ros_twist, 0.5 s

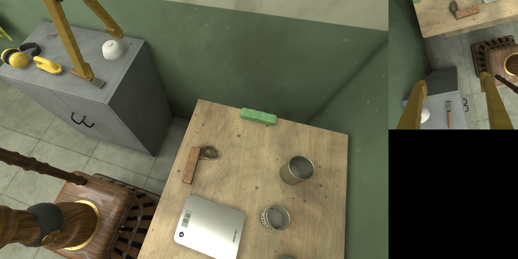R 190 524 400, -4 4 -100, -9 -100 -3, 136. Camera 612 200 804, -21 38 -90, 94 32 -8

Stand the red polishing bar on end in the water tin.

twist: {linear: {x: 0.145, y: -0.117, z: -0.107}, angular: {x: 0.22, y: 0.22, z: -0.56}}
gripper: {position: 0.070}
